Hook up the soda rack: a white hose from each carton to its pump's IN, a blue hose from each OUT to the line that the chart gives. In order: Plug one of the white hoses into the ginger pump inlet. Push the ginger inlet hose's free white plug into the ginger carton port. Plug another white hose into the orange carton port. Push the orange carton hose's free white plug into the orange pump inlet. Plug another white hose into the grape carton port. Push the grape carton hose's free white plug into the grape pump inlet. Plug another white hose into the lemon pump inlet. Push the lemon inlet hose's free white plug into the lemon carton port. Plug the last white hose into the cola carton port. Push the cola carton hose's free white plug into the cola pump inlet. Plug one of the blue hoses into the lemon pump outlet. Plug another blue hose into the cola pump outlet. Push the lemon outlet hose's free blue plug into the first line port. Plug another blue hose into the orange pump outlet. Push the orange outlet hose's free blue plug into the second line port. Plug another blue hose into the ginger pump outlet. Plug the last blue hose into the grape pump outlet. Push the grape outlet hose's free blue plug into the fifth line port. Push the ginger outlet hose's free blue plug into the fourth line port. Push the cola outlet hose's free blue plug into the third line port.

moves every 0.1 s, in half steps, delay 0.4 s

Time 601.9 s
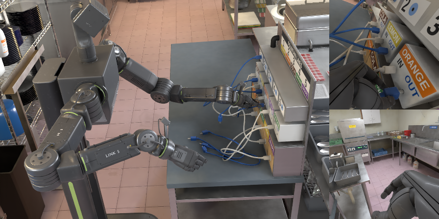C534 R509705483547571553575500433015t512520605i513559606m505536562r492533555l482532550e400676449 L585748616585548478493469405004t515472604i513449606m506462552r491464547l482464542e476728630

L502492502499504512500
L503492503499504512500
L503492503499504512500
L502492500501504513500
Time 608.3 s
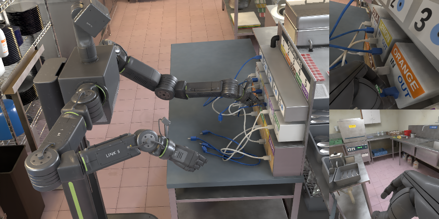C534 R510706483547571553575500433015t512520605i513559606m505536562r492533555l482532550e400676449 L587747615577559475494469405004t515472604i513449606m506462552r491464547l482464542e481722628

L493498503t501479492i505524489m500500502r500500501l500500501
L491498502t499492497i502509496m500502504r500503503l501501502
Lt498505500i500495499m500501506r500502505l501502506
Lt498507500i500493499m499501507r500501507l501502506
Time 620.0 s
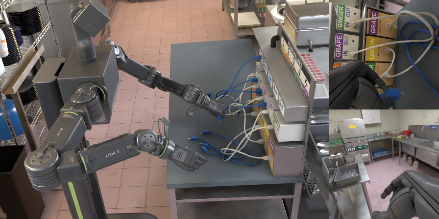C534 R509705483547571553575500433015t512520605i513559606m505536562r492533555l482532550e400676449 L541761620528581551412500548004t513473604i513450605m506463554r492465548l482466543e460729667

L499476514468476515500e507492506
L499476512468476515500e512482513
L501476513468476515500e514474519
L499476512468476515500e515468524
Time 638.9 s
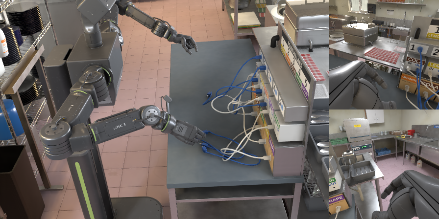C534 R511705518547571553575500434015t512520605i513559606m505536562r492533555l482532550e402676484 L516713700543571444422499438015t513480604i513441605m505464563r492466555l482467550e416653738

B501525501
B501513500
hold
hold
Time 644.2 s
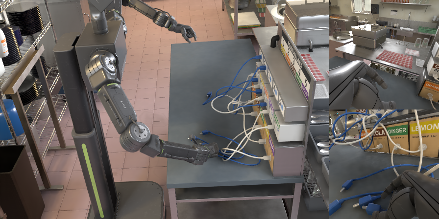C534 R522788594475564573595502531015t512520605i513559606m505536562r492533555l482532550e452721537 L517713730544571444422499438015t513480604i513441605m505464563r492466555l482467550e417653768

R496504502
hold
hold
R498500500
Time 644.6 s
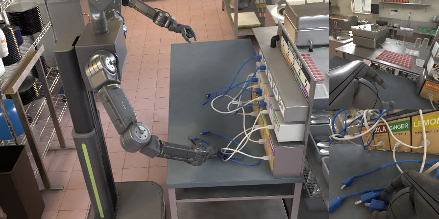C534 R521791597475564573595502530015t512520605i513559606m505536562r492533555l482532550e451723539 L517713730544571444422499438015t513480604i513441605m505464563r492466555l482467550e417653768

hold
Rt500503500i500496500
R498500500500500502500t500506500i500494500
Ri500494500
Rt500505500i500494500
R498500500500500500500t500501500i501494500
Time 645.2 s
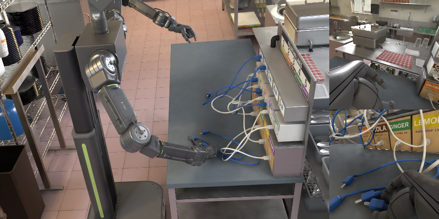C534 R521792597476564573595502530015t512520605i513559606m505536562r492533555l482532550e451723539 L517713730544571444422499438015t513480604i513441605m505464563r492466555l482467550e417653768

Rt500501500i500496500
Rt501513497i502487496r500500499l500501499
Rt502524491i504477490m500500498r500500498l500500498
Rt504531486i506471484m500500497r500500497
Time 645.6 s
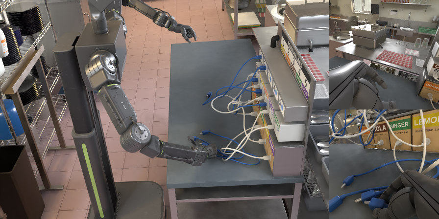C534 R521792597475564573595503530007t513525605i513552606m505536562r492533555l482532550e451723539 L517713730544571444422499438015t513480604i513441605m505464563r492466555l482467550e417653768

Rl501500498
Rm500500497r500500498l501500498
Rr500500498
Rm500500497r500500498l500500498
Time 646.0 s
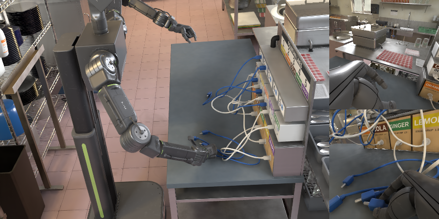C534 R521792597475564573595503530004t513526605i514549606m505536560r492534554l482533548e451723539 L517713730544571444422499438015t513480604i513441605m505464563r492466555l482467550e417653768

hold
Rt503530487m500500497r500500498l500500498
hold
Re494508505
Ri506471485m500501498r500501498l500501499e485520510
Re476532517
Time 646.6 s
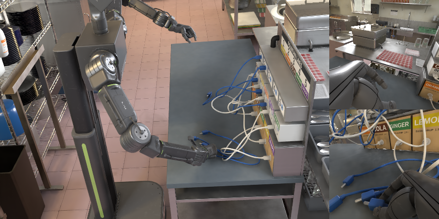C534 R521792597475564573595503530004t513526605i513549606m506536555r492534551l482533545e451723539 L517713730544571444422499438015t513480604i513441605m505464563r492466555l482467550e417653768

Re470538523
Re469542529
R498492498e471536527
R498474498t504531486r500501499l500501499
R499456492500506500500
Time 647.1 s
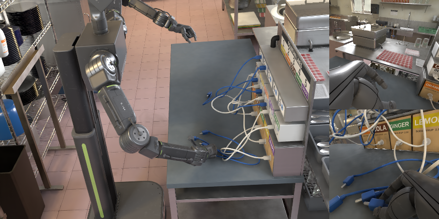C534 R521792597475564573595503530005t512526605i513549606m506537553r492534549l482534544e448727541 L517713730544571444422499438015t513480604i513441605m505464563r492466555l482467550e417653768

R500444482498512502500
R501440470498522504500
R500444462499530506500
R501452456499536506500
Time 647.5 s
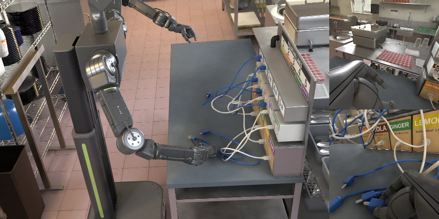C534 R521791597475564573595503530004t512526605i513549606m506537553r492535548l482534544e445731544 L517713730544571444422499438015t513480604i513441605m505464563r492466555l482467550e417653768

R501458454499540508500
R503462453499542508500
R503462451499542508500
R503462451499542506500e481448458
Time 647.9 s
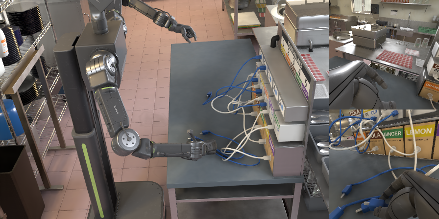C534 R521782594481565574598505521004t512526605i513549606m506537553r492535548l482535543e441726537 L517713730544571444422499438015t513480604i513441605m505464563r492466555l482467550e417653768

R503464451501544506500
R503464455501542508500
R508462459503542508500
R514460462505542508500
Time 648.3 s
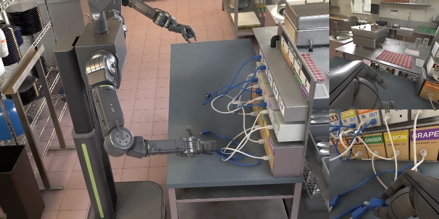C534 R522776586495565576599510498004t512526605i513549606m506537553r492535548l482535543e437719529 L517713730544571444422499438015t513480604i513441605m505464563r492466555l482467550e417653768

R520462462507544507500
R526464461507544507500
R526466461509544507500
R526466463509544507500
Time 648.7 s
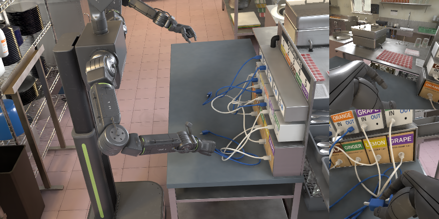C534 R524770579510566575596514475004t512526605i513549606m506537553r492535548l482535543e433712523 L517713730544571444422499438015t513480604i513441605m505464563r492466555l482467550e417653768

R526468463509544507500
R526468463507544507500
R524468463507544507500
R522466465509544505500
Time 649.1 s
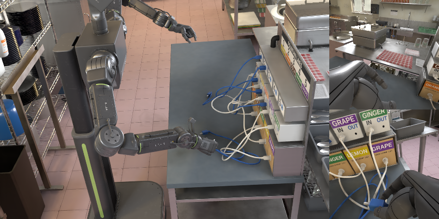C534 R528765573524564573587519455004t512526605i513549606m506537553r492535548l482535543e430714524 L517713730544571444422499438015t513480604i513441605m505464563r492466555l482467550e417653768

R522464465509544505500
R521466468509544505500
R523466467509544507500
R527468473509542507500e529522523
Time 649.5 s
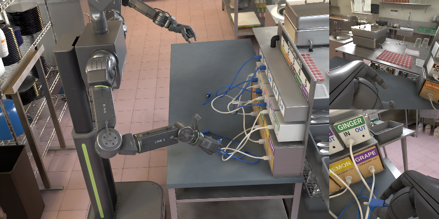C534 R533760567538562569573525436004t512526605i513549606m506537553r492535548l482535543e428718527 L517713730544571444422499438015t513480604i513441605m505464563r492466555l482467550e417653768

R538470480509542505500
R549476487509542505500e556524536
R560480494510544503500e569524543
R568482499510544503500
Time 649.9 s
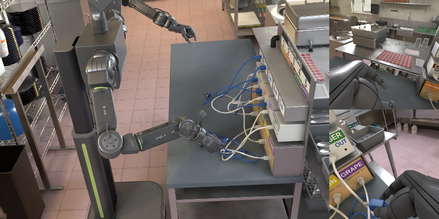C534 R537754561552560561555531422004t512526605i513549606m506537553r492535548l482535543e429723530 L517713730544571445422499438015t513480604i513441605m505464563r492466555l482467550e417653768

R571484503510542501500
R573482504510542501500
R573482506510542501500
R577482506510540501500
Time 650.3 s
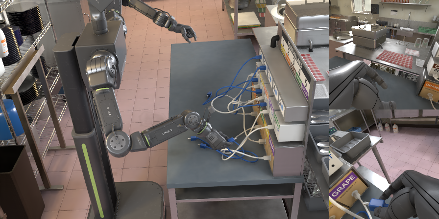C534 R545750558563559550535537414004t512526605i513549606m506537553r492535548l482535543e437727535 L517713730544571445422499438015t513480604i513441605m505464563r492466555l482467550e417653768

R583486505510536501500
R585492503508530499500e589478563
R585498501504522500500
R576500498502514500500
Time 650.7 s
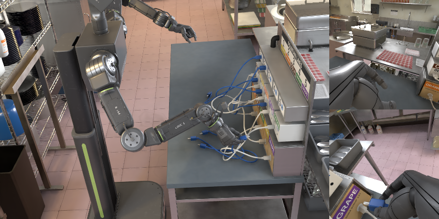C534 R557748558573557538514542410004t512527605i513549606m506537553r492535548l482535543e450730545 L517713730544571445422499438015t513480604i513441605m505464563r492466555l482467550e417653768

R564500499
R546498501
R526498499
hold
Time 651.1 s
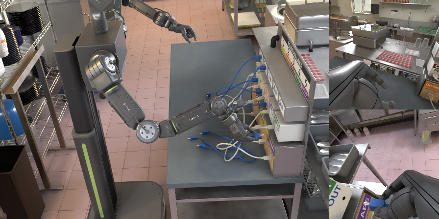C534 R571746559578556528498547412004t511527605i513549606m506537553r492535548l482535543e464727555 L517713731544571445422499438015t513480604i513441605m505464563r492466555l482467550e417653768

hold
hold
hold
Rt506530487r500501499
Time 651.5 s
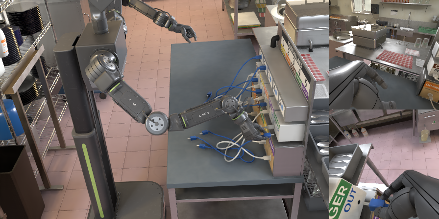C534 R580747559579556525495547412004t511527605i513549606m506537553r492535548l482535543e472723561 L517713731544571445422499438015t513480604i513441605m505464563r492466555l482467550e416652768

hold
hold
hold
R500498498
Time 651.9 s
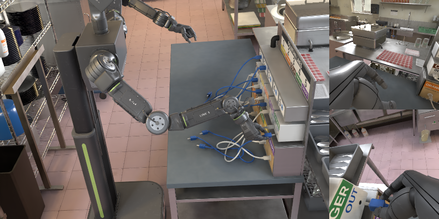C534 R580747559579556525495547412004t511527605i513549606m506537553r492535548l482535543e473723561 L517713731544571444422499438015t513480604i513441605m505464563r492466555l482467550e416652768

hold
R504498500
R504500500
R504500500
R504500500
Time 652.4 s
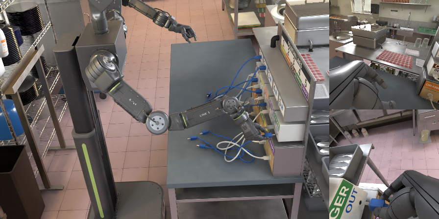C534 R580747559579556525495547412004t512527605i513549606m506537553r492536547l482535543e473723561 L517713731544571444422499438015t513480604i513441605m505464563r492466555l482467550e416652768

R504500500
R504500498
R504498498
hold
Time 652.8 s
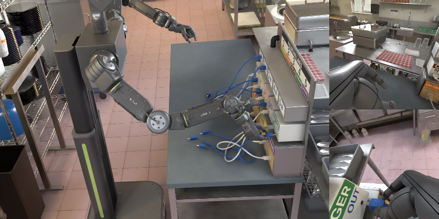C534 R581747559579556525495547412004t512527605i513549606m506537553r492536547l482535543e473722562 L517713731544571444422499438015t513480604i513441605m505464563r492466555l482467550e417652768

R502498500
R502498500
R504498500
R504498500
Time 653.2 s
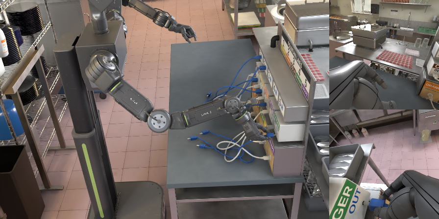C534 R582747559579556525495547412004t512527605i513549606m506537553r492536547l482535543e474722562 L517713731544571444422499438015t513480604i513441605m505464563r492466555l482467550e416652768

hold
R502500500
R498500498t507530486
hold
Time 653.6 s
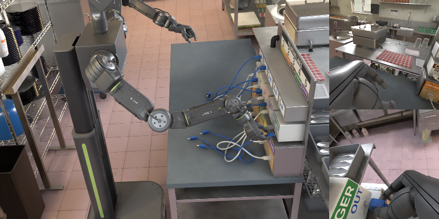C534 R583747559579556525495547412004t512527605i513549606m506537553r492536547l482535543e475721563 L517713731544571444422499438015t513480604i513441605m505464563r492466555l482467550e416652768

hold
hold
hold
hold
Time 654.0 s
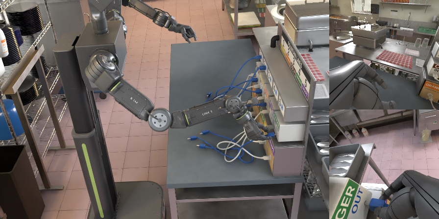C534 R583747559579556525495547412004t512527605i513549606m506537553r492536547l482535543e475721563 L517713731544571444422499438015t513480604i513441605m505464563r492466555l482467550e417653768

R500498500
R502496500
R504496500
R504496500
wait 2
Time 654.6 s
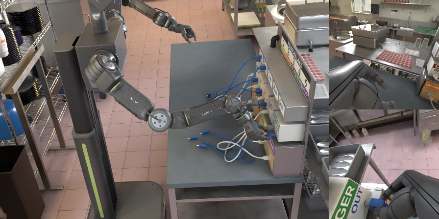C534 R583747559579556525495547412004t512527605i513550606m506537553r492536547l482535543e475721563 L517713731544571444422499438015t513480604i513441605m505464563r492466555l482467550e417653768

hold
R504498502
R506498503
R508498503
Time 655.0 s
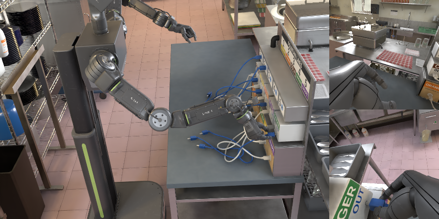C534 R583746559579556525495547412004t512527605i513550606m506537553r492536547l482535543e475721563 L517713731544571444422499438015t513480604i513441605m505464563r492466555l482467550e417653768

R508496503
R506496501
hold
hold
hold
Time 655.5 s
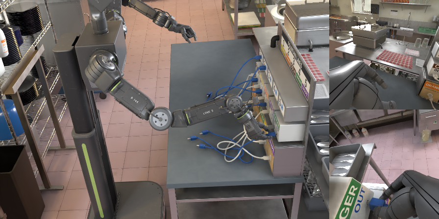C534 R584746559579556525495547412004t513527605i513550606m506537553r492536547l482535543e476720564 L517713730544571444422499438015t513480604i513441605m505464563r492466555l482467550e417653768

R508498503
R510496503
R513496505t504529487
R515498504
hold
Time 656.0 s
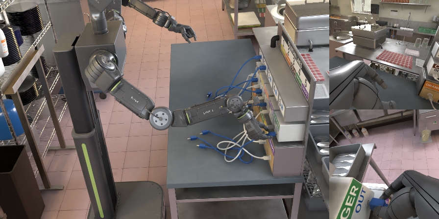C534 R584746559579556525495547412004t513527605i513550606m506537553r492536547l482535543e477720564 L517712730544571444422499438015t513480604i513441605m505464563r492466555l482467550e417653768

hold
hold
hold
R513498505
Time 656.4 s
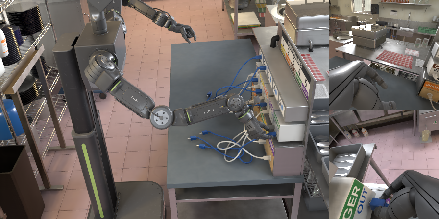C534 R585746559579556525494547412004t512527604i513550606m506537553r492536547l482535543e477719565 L517712730544571444422499438015t513480604i513441605m505464563r492466555l482467550e417653768

R515498504
R519498506
R519500506
hold
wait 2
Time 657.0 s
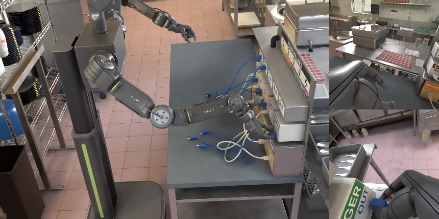C534 R585746559579556525494547412004t511528604i513550606m506537553r492536547l482535543e478719565 L517712730544571444422499438015t513480604i513441605m505464563r492466555l482467550e417653768

Rt508528488
hold
hold
R504500504
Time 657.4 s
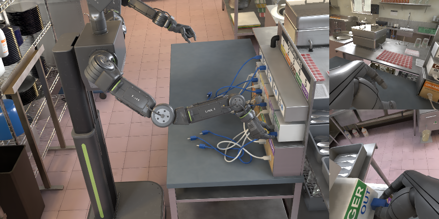C534 R586746559579556525494547412003t510528604i513551606m506537553r492536547l482535543e479718566 L517712730544571445422500438015t513480604i513441605m505464563r492466555l482467550e417653768

R498500500
R494498499
R490498497
R490498497
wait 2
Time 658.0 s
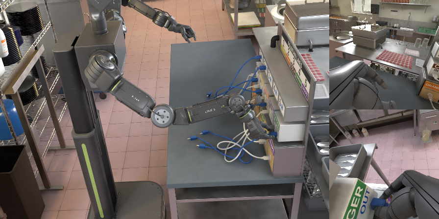C534 R586746559579556525495547412004t512528604i513551606m506537553r492536547l482535543e478718565 L517712730544571445422499438015t513480604i513441605m505464563r492466555l482467550e417653768

hold
hold
R496498498
hold
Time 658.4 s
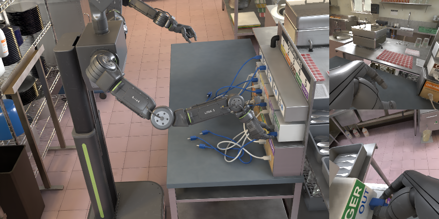C534 R586746559579556525495547412004t513527605i513550606m506537553r492536547l482535543e477719564 L518713731544571445422499438015t513480604i513441605m505464563r492466555l482467550e416653768

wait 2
Rt502518493i503481492
R492498497t500503499i500497499
R490498497t500499500i500501500
Rt500499500i500501500
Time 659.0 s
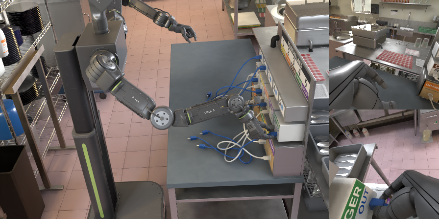C534 R586746559579556525495547412004t513527605i513550606m506537553r492536547l482535543e477719564 L518713731544571444422499438015t513480604i513441605m505464563r492466555l482467550e416652768

Rt500499500i500502500
Rt500498500
Rt500494499i500507499m500499502r500499502l500500501
Rm500500504r500499503l500499503
Rt500497499i500504499m500498505r500498506l501498504
Rt499500500m500499506l501499504
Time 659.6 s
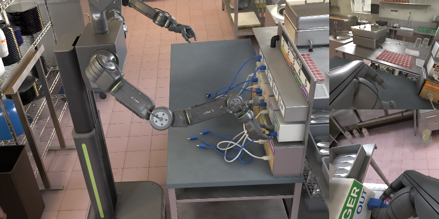C534 R585746559579556525495547412008t514524605i513553606m506537553r492536547l482535543e476720564 L517713731544571444422499438015t513480604i513441605m505464563r492466555l482467550e416652768

R492494497m500500505r500500503l500500503
R477484494m500501504r500500502l500500502
R459474490500498500500m500500502r500500502
R435472493498492498500m500500501l500500502
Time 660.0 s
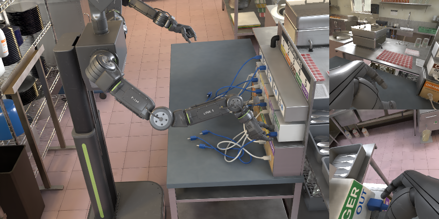C534 R585746559579556525495547412016t513519604i513559605m506536556r492535550l482533545e476720564 L517713731544571444422499438015t513480604i513441605m505464563r492466555l482467550e416653768

R420474501494484499500t500499500i500501500
R415482511492476497500r500500501l500500501
R418488521490468497500t500498500i500502500e428526445
R421494531488464497500
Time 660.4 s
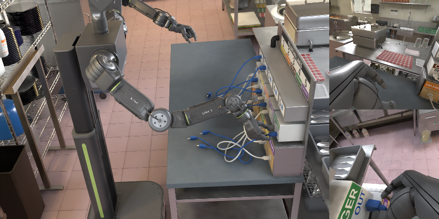C534 R582744558579556525495547412015t513520604i513559605m506536562r492534554l482533549e474721562 L518713731544571444422499438015t513480604i513441605m505464563r492466555l482467550e416652768

R423496536486460498500t500498500i500502500
R426498540484458498500
R426498540484458498500t500498500
R426500540486456498500i500501500
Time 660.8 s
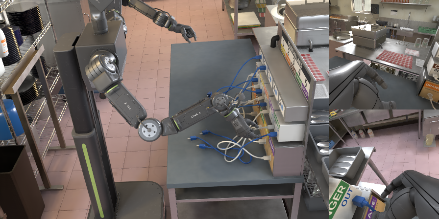C534 R570741560577556531505543410016t513519604i513560605m506536562r492534555l482533550e463727554 L517713730544571444422499438015t513480604i513441605m505464563r492466555l482467550e416652768

R426502540486456498500t500498500i500502500e438492450
R430502542486456498500
R438506543486458498500t500498500i500502500
R448510544486458498500
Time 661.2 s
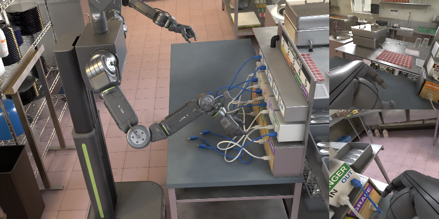C534 R557740567569558543527534410019t512517604i513562605m506536562r492534556l482533550e450729545 L517713730544571444422499438015t513480604i513441605m505464563r492466555l482467550e417653768

R458518543485458496500i500501500
R467524546485458496500i500501500
R473528547485458496500t501498500i500502500
R477528547486458498500
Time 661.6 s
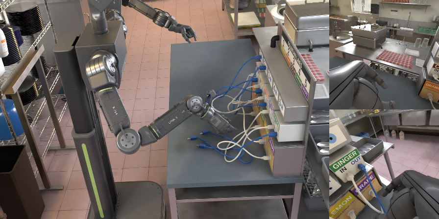C534 R547741572560561552545527415022t512515604i513564605m506536562r492534556l482533550e443728539 L517713730544571444422499438015t513480604i513441605m505464563r492466555l482467550e417653768

R477528547486458498500t500498500i500502500
R477528547486458498500e501484486
R477530549486458498500t500498500i500502500
R477528547485458496500i500501500
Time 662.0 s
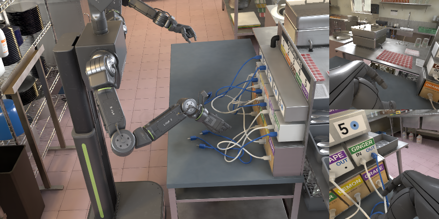C534 R541744580549564559564519426024t512514604i513565605m506536562r492534556l482533550e439727536 L517713730544571444422499438015t513480604i513441605m505464563r492466555l482467550e417653768

R477528547485458496500t500498500i500502500
R475528547485458496500i500501500
R475528547486458498500t500498500i500502500
R475526547486460498500
